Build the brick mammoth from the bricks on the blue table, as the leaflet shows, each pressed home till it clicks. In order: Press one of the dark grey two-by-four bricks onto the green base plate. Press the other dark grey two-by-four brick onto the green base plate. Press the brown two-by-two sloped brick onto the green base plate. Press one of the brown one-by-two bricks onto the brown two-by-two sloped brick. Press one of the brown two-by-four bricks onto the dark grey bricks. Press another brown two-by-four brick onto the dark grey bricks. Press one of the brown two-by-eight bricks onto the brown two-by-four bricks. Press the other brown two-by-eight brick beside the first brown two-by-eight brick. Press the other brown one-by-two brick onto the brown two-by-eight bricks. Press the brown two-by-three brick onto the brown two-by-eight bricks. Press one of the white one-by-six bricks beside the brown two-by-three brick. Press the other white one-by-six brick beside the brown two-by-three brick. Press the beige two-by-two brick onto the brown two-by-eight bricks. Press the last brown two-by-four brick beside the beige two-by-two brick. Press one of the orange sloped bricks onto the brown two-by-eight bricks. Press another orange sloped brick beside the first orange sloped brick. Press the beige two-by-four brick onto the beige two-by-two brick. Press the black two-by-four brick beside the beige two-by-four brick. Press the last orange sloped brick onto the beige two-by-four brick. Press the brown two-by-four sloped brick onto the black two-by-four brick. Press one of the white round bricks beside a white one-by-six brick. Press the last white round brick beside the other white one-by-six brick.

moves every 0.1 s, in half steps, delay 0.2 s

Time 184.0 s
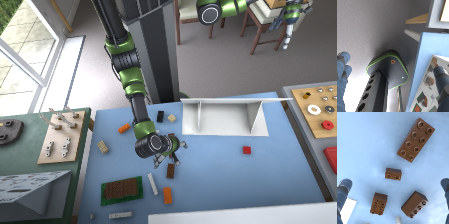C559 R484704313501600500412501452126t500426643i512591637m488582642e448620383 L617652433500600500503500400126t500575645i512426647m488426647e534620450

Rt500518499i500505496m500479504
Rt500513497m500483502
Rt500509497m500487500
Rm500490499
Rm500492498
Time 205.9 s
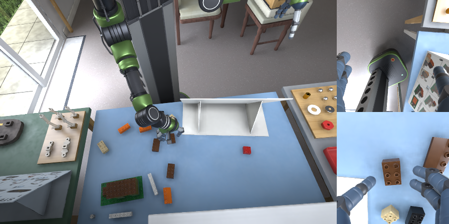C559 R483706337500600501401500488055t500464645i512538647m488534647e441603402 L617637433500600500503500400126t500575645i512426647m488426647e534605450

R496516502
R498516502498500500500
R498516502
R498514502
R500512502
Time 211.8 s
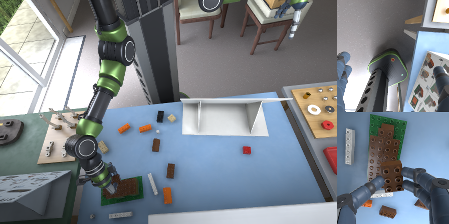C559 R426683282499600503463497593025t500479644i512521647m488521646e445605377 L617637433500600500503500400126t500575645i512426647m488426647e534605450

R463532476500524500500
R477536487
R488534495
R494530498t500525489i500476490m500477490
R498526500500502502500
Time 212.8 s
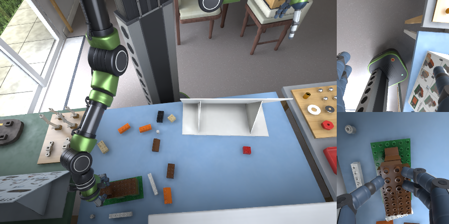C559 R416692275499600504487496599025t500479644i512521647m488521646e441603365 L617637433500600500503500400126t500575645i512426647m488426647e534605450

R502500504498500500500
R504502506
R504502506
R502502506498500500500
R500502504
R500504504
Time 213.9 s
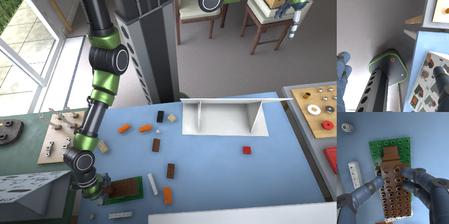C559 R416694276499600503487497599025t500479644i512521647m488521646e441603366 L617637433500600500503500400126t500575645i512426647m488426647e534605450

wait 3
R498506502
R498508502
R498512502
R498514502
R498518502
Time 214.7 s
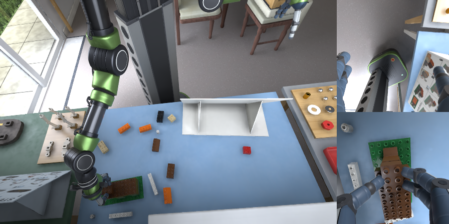C559 R416695276499600503487497599025t500479644i512521646m488521646e441603366 L617637433500600500503500400126t500575645i512426647m488426647e534605450

R498520502
R498524502
R498524500
Rt500526488i500477491m500478492
R498522502
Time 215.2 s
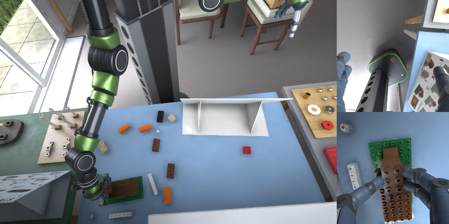C559 R416696276499600503487497599025t500479644i512521646m488521646e441603365 L618637434500600500503500400126t500575645i512426647m488426647e534605450

hold
hold
R498516504
R498510504
R498504504
R496500502
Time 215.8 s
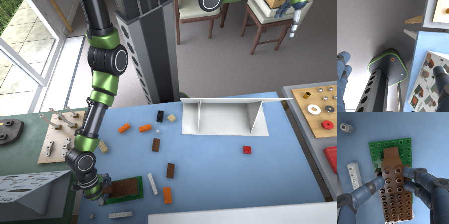C559 R416696275499600503487497599025t500480643i512522646m488522645e440603364 L618637434500600500503500400126t500575645i512426647m488426647e534605450

hold
hold
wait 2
R498498502
hold
hold
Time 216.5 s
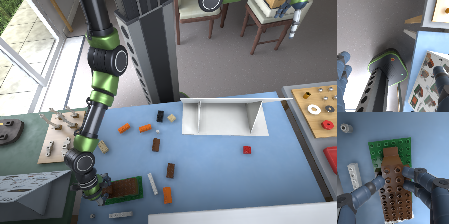C559 R416696275499600503487497599025t500480644i512522646m488522646e441603365 L617637433500600500503500400126t500575645i512426647m488426647e534605450

hold
R500500502t500516494i500485496m500486496
Rt500503499i500497499m500497499
Rt500499500i500501500m500501500
Rt500498500i500502500m500502500
Rt500497500i500503500m500503500
Rt500495500i500506500m500505500
Rt500493501i500506500m500505500
hold
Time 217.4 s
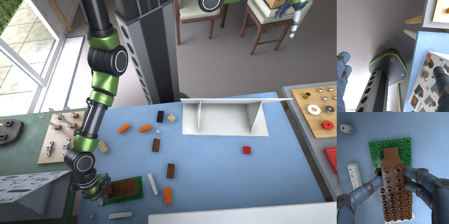C559 R416696275499600503487497599032t500476644i512525647m488525646e441603365 L617637433500600500503500400126t500575645i512426647m488426647e534605450

Ri500502500
Rt500498501
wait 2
R498490502t500493500i500507500m500507500
R498480504t500485500i500515500m500516501
R498470504t500477500i500523500m500523501
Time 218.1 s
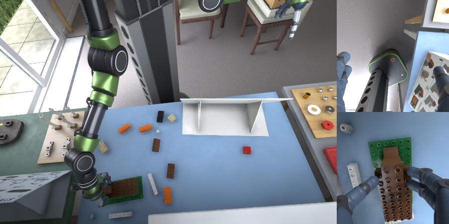C559 R416696276499600503487497599044t500469646i512530647m488530646e441603365 L617637433500600500503500400126t500575645i512426647m488426647e534605450

R498464504t500474500i500527500m500527500
R498454502t500478500i500522500m500522500
R502446504498500498500m500514499
R518436505498498498500
R538434506498494498500
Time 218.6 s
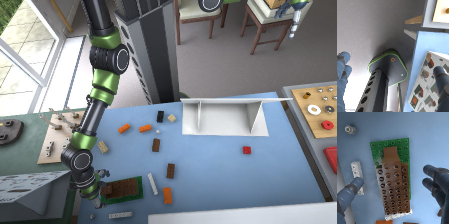C559 R416691276499600503487497599102t500440646i512559647m488559647e442603367 L617637433500600500503500400126t500575645i512426647m488426647e534605450

R569450510498490500500
R595470513498484500500
R613486516498482498500
R623492516498480498500
R623498520498480498500
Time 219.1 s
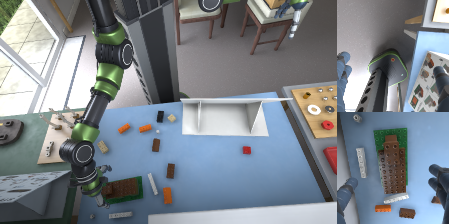C559 R422681277499600501483498599114t500434646i512564647m488565647e445605374 L617637433500600500503500400126t500575645i512426647m488426647e534605450

R621500522498480498500
R609498524498482498500
R597496523500484498500
R581494520500486498500
R565492515500488498500
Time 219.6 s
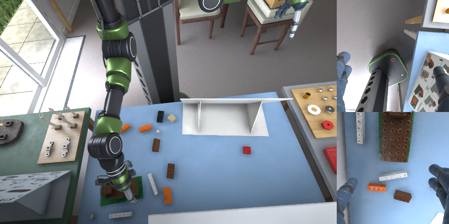C559 R448679280499600500469500595114t500434646i512564647m488565647e448605381 L617637433500600500503500400126t500575645i512426647m488426647e534605450

R543494512
hold
hold
hold
hold
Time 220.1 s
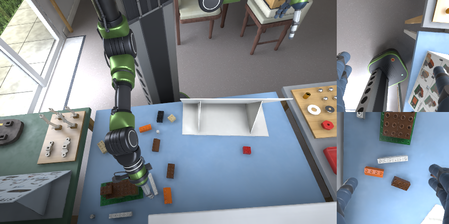C559 R461678283500600500462500593114t500434646i512564647m488565647e448605384 L617637433500600500503500400126t500575645i512426647m488426647e534605450

hold
R498504502 L498502502
R498514502e500516500 L498514502e500516500
R498530500e500532500 L498530502e500532500
R500548500e500548500 L498550502e500548500
R500564500e500554498 L500564502e498554500
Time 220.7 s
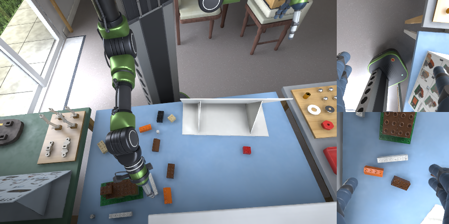C559 R461680283500600500462500593114t500434646i512564647m488565647e448605384 L617638433500600500503500400126t500575645i512426647m488426647e534605450

R500564502e500556498 L500564502e498556500
R498564502e500556500 L500562502e498556500
R498558502e500556500 L498556502e500556500
R498556502e500556500 L498556502e500556500
R498554502e500556500 L498554500e500556500
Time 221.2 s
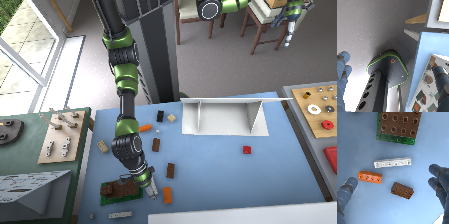C559 R461692283500600500462500593114t500434646i512564647m488565647e448615383 L618650433500600500503500400126t500575645i512426647m488426647e534615450

R500554502e500556500 L498554500e500556500
R500552502e500556502 L498552500e502556500
R500542502e500556504 L498542502e504556500
hold
hold
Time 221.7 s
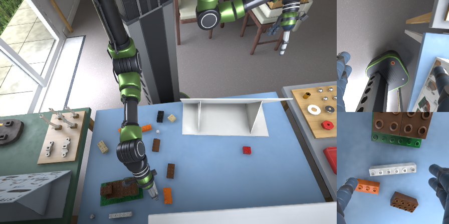C559 R461703283500600500462500593114t500434646i512564647m488565647e448626383 L617661433500600500503500400126t500575645i512426647m488426647e534626450

R498502500
hold
hold
R500502500
R500504500
R500508502
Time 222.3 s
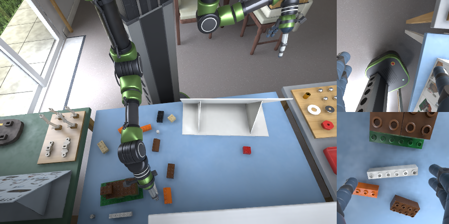C559 R461705283500600500462500593114t500434646i512564647m488565647e448631384 L617663433500600500503500400126t500575645i512426647m488426647e534631450

R500512502
R502514502
R502514502
R500514502
R500514502
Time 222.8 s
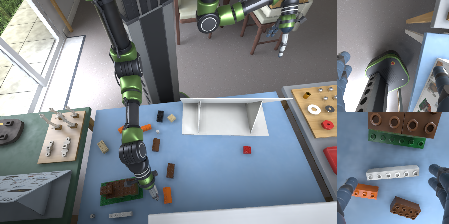C559 R461707283500600500462500593114t500434646i512564647m488565647e448631383 L617663433500600500503500400126t500575645i512426647m488426647e534631450

R498514502
R498514502
R498512500
R498512500
R500510500
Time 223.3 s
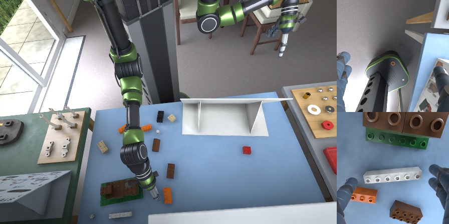C559 R461710283500600500462500593114t500434646i512564647m488565647e448631383 L617663433500600500503500400126t500575645i512426647m488426647e534631450

hold
R500502500
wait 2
Rt500504500i500496500m500495500
hold
Rm500495500
